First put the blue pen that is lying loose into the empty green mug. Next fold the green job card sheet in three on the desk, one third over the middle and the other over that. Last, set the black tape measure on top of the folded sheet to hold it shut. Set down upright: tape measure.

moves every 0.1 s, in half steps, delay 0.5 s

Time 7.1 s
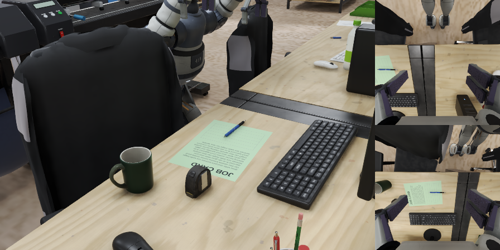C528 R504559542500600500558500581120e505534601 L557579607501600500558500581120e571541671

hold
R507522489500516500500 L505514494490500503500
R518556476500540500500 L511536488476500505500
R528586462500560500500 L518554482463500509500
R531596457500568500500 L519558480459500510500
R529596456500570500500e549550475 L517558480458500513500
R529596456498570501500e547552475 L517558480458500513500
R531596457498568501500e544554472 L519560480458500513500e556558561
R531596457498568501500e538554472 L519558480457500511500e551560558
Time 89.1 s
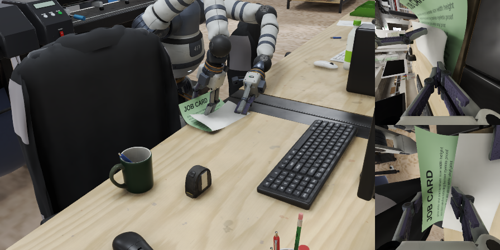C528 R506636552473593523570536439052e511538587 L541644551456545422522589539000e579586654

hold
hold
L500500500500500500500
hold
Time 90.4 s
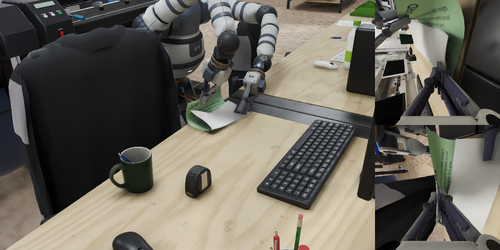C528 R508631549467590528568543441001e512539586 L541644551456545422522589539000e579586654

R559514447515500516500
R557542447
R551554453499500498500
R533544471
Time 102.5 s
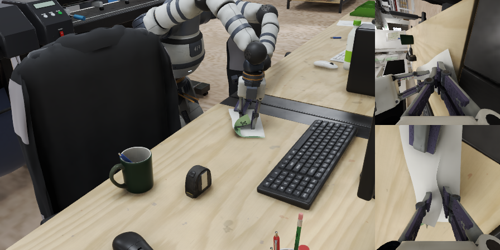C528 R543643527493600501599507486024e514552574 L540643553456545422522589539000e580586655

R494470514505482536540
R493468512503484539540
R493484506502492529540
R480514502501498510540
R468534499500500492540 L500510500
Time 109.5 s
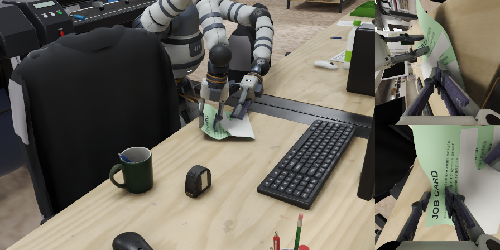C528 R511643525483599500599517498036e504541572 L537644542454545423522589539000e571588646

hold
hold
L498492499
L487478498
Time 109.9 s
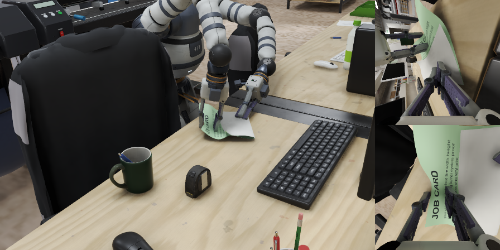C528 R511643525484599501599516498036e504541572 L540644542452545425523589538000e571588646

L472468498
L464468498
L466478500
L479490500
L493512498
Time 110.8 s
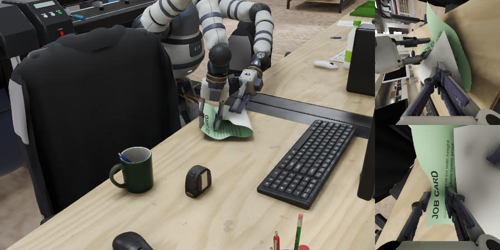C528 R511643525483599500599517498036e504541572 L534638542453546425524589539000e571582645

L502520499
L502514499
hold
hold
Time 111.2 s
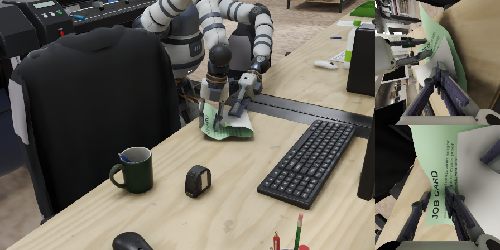C528 R511643525483599500599517498036e504541572 L534642542452545425524589539000e570585645

hold
R497494503501500498540
R498482507500500494540 L502512499504500499500
R501478504500500485540
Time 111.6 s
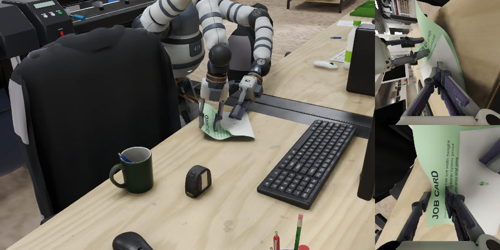C528 R511643525483599500599517498036e504541572 L535644542452544424523590538000e570588645

R504486501498500480540
R504506499499500482540
R504520499501500489529
R504530499
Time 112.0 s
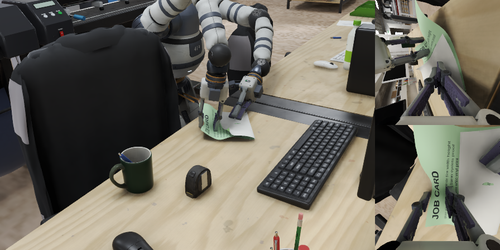C528 R510642525484599501599516498036e504541572 L535644542452544424523590537000e570588645

R501530498
R499526498499500502500
R500520500
hold
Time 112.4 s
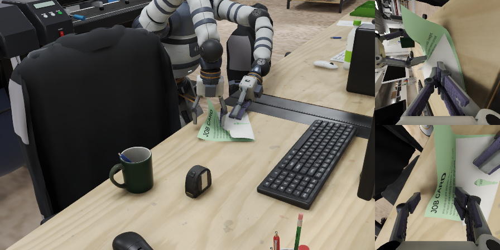C528 R511640526496600500600504498077e498535571 L535644542452545424524590538000e570588645

hold
hold
hold
R498508499501500504500
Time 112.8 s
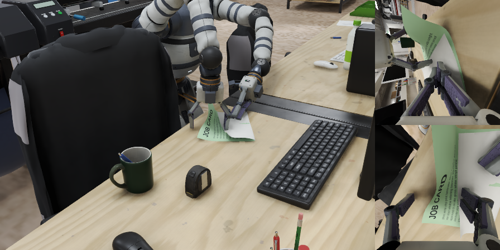C528 R511645526496600500600504498100e498538568 L535644542452545424524589538000e570588645

hold
L504502501
L509492502
L530490502
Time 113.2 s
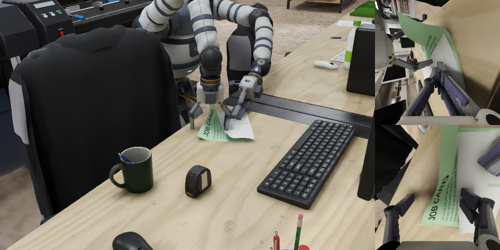C528 R511646526496600500600504498100e498538568 L535644542452545424524590538000e570588645

R498506501 L548492500
L546508499
L527524498
L508522500
L504514499
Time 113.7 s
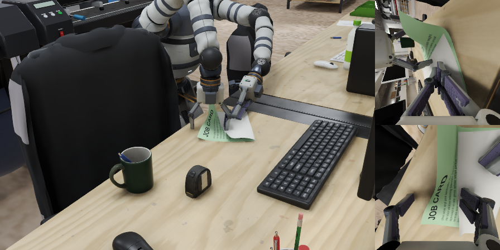C528 R511646525497600500600503498100e498538568 L535644542452545425524589538000e571587645

hold
hold
hold
hold
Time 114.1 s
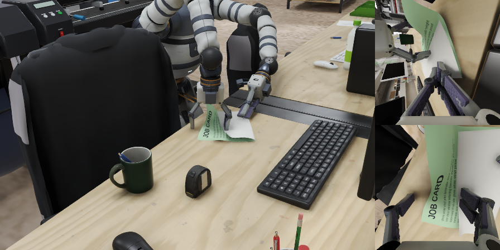C528 R511646526496600500600504498100e498538568 L542644542452545425524589538000e571588646

R503490503500500492460
R506476507501500481460
R503472510500500471460
R493482511500500471500
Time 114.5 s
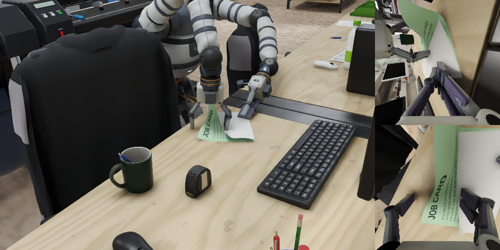C528 R511646526496600500600504497100e498538568 L542644542452544425524590538000e571588646

R492496507499500477500
R494502502500500487469
R502504499
R508504500
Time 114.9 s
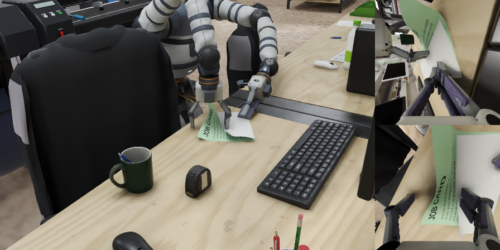C528 R512643527504600500600496497100e491534567 L542644542452544425524590537000e571588646

R518502499
R524498497
R529490498502500506500
R530482497502500512500
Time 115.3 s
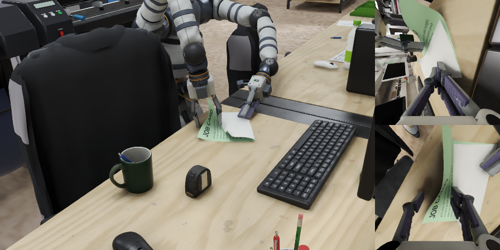C528 R510642528517598500598483498061e482531564 L542644542452544425524590537000e571588646

R532478497500500521500
R532480497501500525500
R524488497499500519500
R512496498501500510500
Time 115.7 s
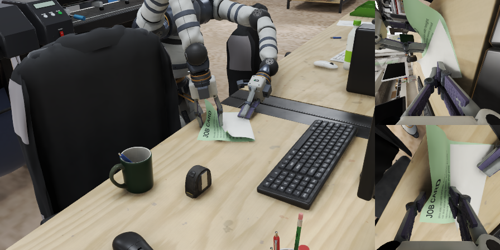C528 R513642528517599500599483497052e485532565 L542644542452544425524590538000e571588646

L502514499
hold
hold
hold
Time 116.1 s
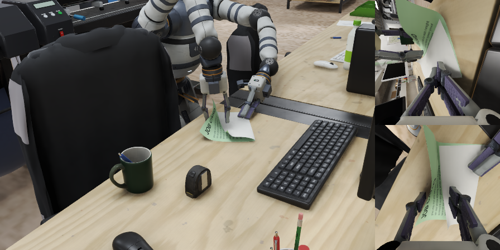C528 R519637528504600500600496497052e497534572 L542644542452545425524590538000e571588646

R499502498500500500460
R493502498500500506460
R487502498502500512460
R481502499500500515500
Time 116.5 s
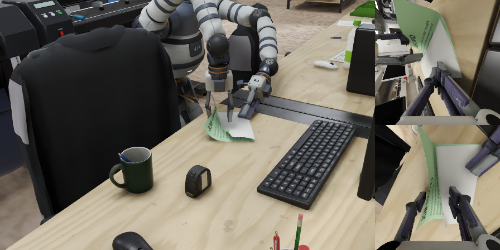C528 R520637528502600500600498497052e498534573 L542644542452544425524590538000e571588646

R481502499501500516500
R487502500500500515460
R498500499500500515475
R508498498500500515500
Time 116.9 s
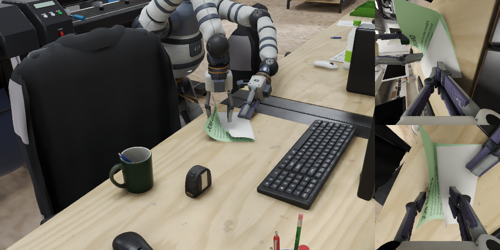C528 R519637528501600500600499497052e498534573 L542644542452544424524590538000e571588646

R514494498502500520500
R524490497502500529500
R530486497503500537500
R536490495503500543500
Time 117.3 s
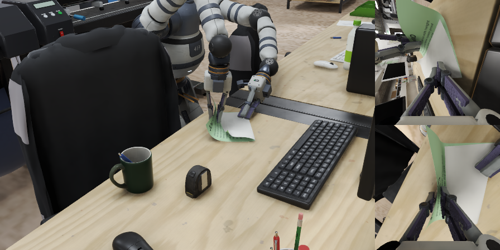C528 R516637528490600500599510497012e502537575 L542644542452544424524590538000e571588646

R541496496501500546500
R543508497502500541500
R543516496500500535500
R539524497501500523500
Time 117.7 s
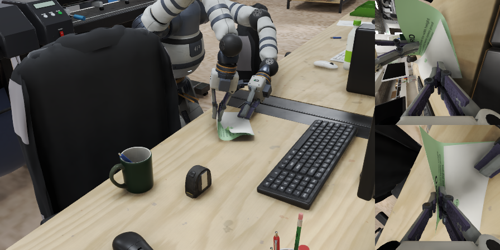C528 R519635528477597501597524497003e510543578 L542644542452544425524590538000e571588646

R535530498502500512500
R523524499
hold
R508506500501500496500
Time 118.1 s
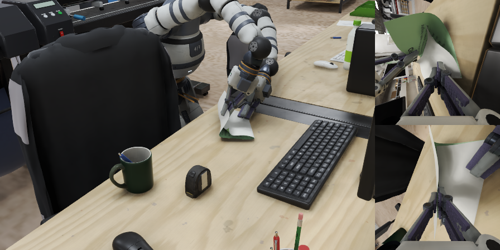C528 R527634527451587502587549498002e519561576 L542644542452545425524590538000e571588646

hold
hold
R513514500
R518524499502500491500
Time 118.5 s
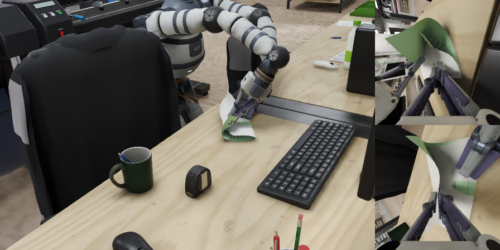C528 R531638527443582501582557498003e520572573 L543644542452545424524589538000e571588646

R519528501501500489500
R518524499500500485500
R516520499500502485500
R515516500500502487500
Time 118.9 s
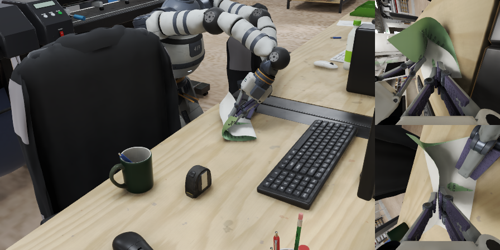C528 R532638527443582501582557498003e520572573 L543644542453545424524589538000e571588646

hold
R510510499
hold
hold
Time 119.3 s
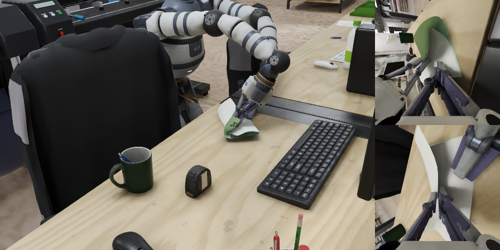C528 R533642527446584501584554498004e520572573 L544644542453545424524589538000e572588646

hold
hold
hold
hold
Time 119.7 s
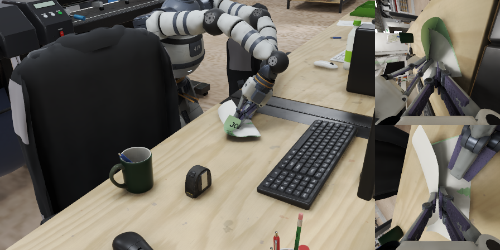C528 R534643527448585501585552498004e520572573 L544644542453545424524589538000e572588646

L497498503
L503480510
L511454524
L518434540
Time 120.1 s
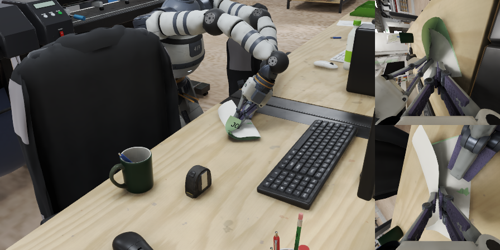C528 R534643527448585501585552498004e520572573 L544644542453545424524589538000e572588646

L501436546
L472446540
L434468516
L411486495
L420512472
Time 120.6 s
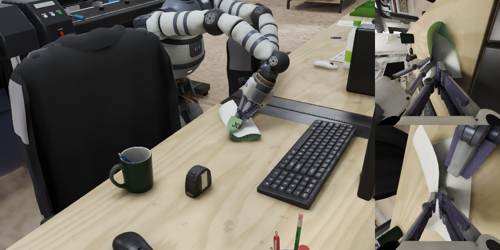C528 R535643527448586501586552498004e521572573 L544640544453546425524589539000e574584648

L442530461
L474546462
L491550471
R502510499 L502538485
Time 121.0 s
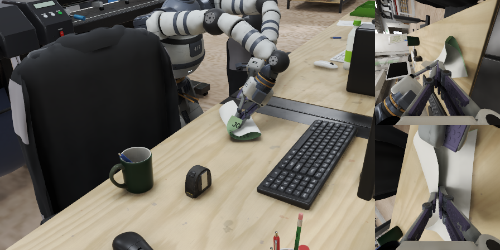C528 R535643527449586501586551497004e520572573 L538630551453546425524589539000e577573653

hold
hold
hold
R502506499503500495540
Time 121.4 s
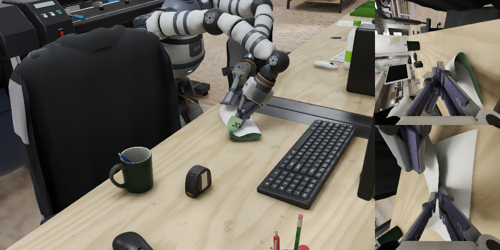C528 R535643527449586501586551497004e520572573 L529635544452546425524589539000e571580646

R502492499501500489540
R500476500501500481540
R500464500500500471540 L501502498
R500460500500500465540 L506508498
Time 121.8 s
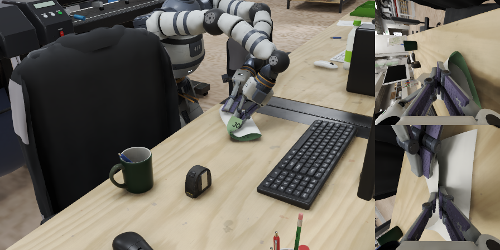C528 R535643527449586501586551497004e520572573 L529638543452546425524589539000e571582645

R498466499500500458540 L510510497
R492470500499500456540 L516512499
R487474500500500458540 L521518500
R484476501499500463540 L521522500
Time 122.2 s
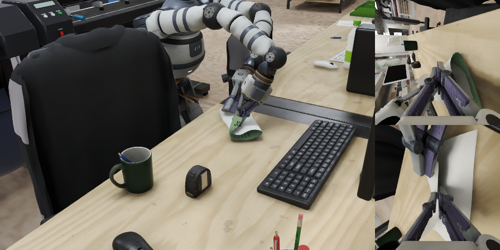C528 R535639527457590501590543497011e519563575 L529638543452546425524589539000e571582645

R479478500499500469540 L519524501
R480482502499500475500 L515522500
R485488500 L508518500
L502514499
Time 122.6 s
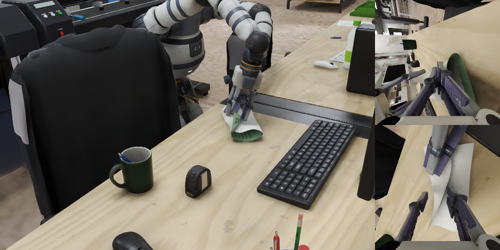C528 R533633527483598501598517497045e511545577 L531640543452546425524589539000e571584645

R500502500502500499500
L502510499
hold
hold
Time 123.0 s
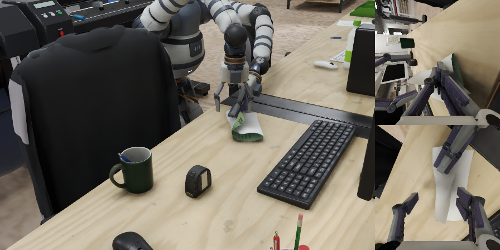C528 R530630527499600500600501497085e504536577 L534643543452545425524589539000e571586646

hold
hold
hold
R501498498
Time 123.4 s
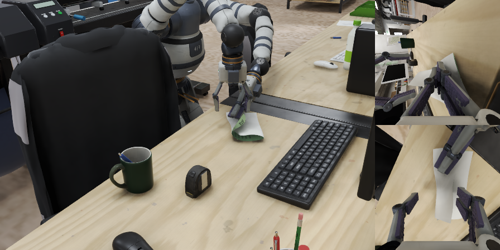C528 R530630527500600500600500497085e502535576 L534644543452545425524589538000e571587646

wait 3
R509498502500500500460
R516494504500500500460
R518500505500500500460
R514508504
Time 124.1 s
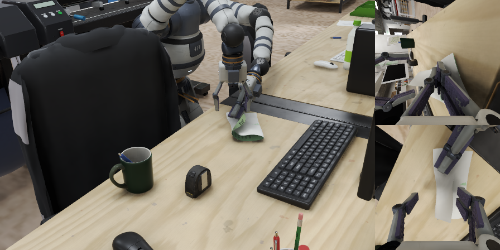C528 R530629527500600501600500497085e502535576 L534644543452545425524589538000e571587646

R509520502500500500460
R506524498500500500466
R501532498
R501538498
R501540496
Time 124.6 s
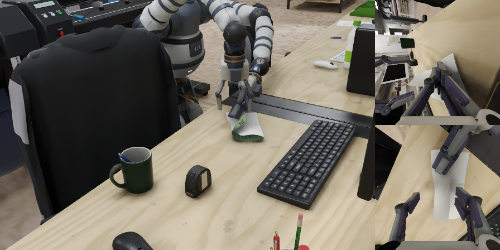C528 R532629528500600500600500497070e503536577 L534644543452545425524589538000e571587646

R500538492
R500532487
R499526484
R501518477
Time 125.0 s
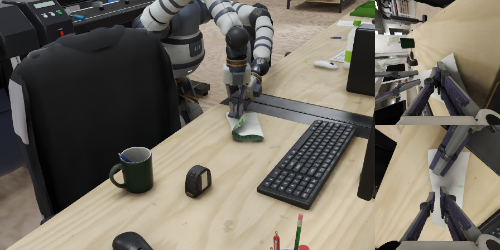C528 R533634528500600501600500497012e505539575 L534644543452545425524589538000e571587646

R500512471
R500506466
R498502465
R499502461
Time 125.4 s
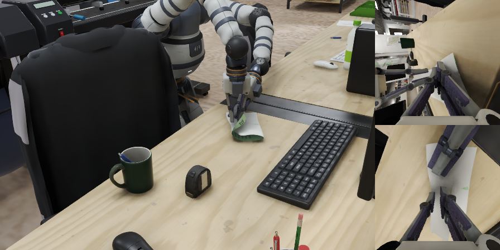C528 R533640527500600501600500497012e506543572 L534644543452545425524589538000e571587646

R499502461
R498504459
R497504455
R498508459
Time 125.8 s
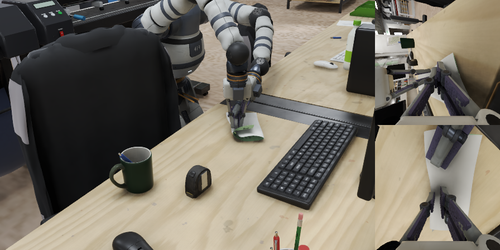C528 R533642523500600501600500497012e506545569 L534644543452545425524589538000e571587646

R499508463
R498510471
R498510480
R498510488
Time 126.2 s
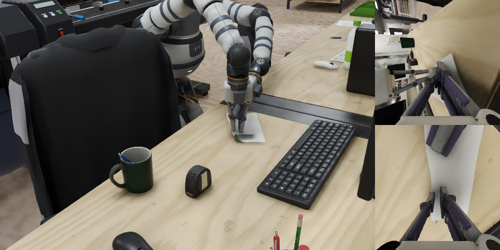C528 R533642516500600501600500498012e505549565 L534644543452545424524589538000e571588646

R500508494
hold
hold
hold
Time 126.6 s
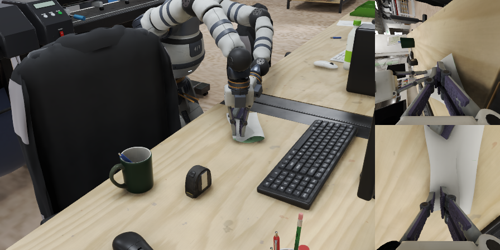C528 R533643510500600501600500497011e504555561 L534644543452545424524590538000e571588646

R499494498498500501540
R499480498498500501540
R501462498500500500540
R499446496498496501540
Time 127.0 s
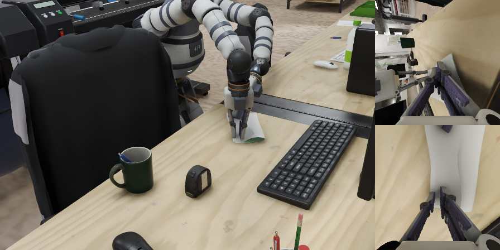C528 R533644509500600501600500497011e504555561 L534644543452545424524590537000e571588646

R493438485491478505540
R484436469481456508540
R482440460476442511540
R478448461475436514532
R478454463476436518500
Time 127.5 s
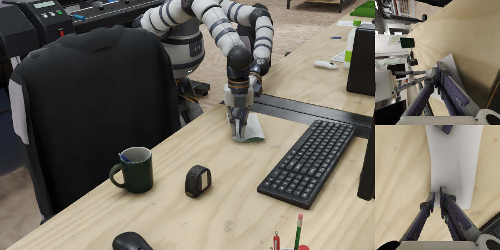C528 R532640508500600500600500497014e504553561 L534644543452545424524589538000e571588646

R478458461477438521500
R478462461478440525500
R480466460478440525500
R480470460480440529500
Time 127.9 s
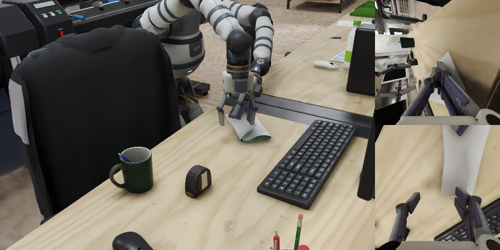C528 R530629504498600491598504520090e501546564 L535644542452545424524589538000e571587646

R478472461480440531500
R478474461479442534500
R478476461479444535500
R478478461482446539500
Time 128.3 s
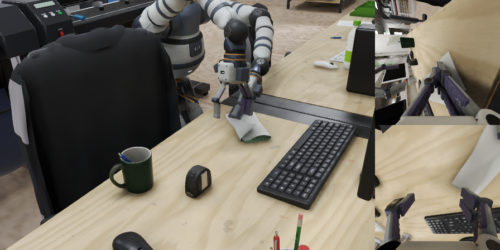C528 R526620497493596474581521555098e500541567 L535644543452545424524589538000e571587646

R478480461483448541500
R478484463484450543500
R478486463484450544500
R480486462485452546500
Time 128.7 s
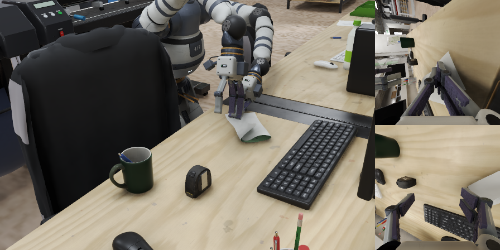C528 R522614489488589456543545578098e499538569 L535644543452545424524589538000e571587646

R480488460485454548500
R480490462486456550500
R478492463486458552500
R478492463486460552500
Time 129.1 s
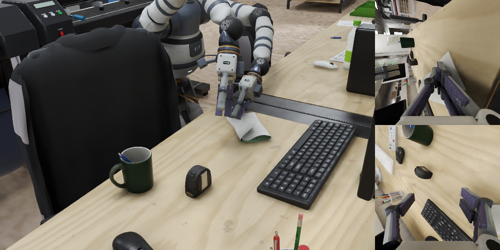C528 R518611482484580443506559581098e500538570 L535644543452545424524589538000e571587646

R478492461488462556500
R478494463486464558500
R478494463487466560500
R479494465489470560500
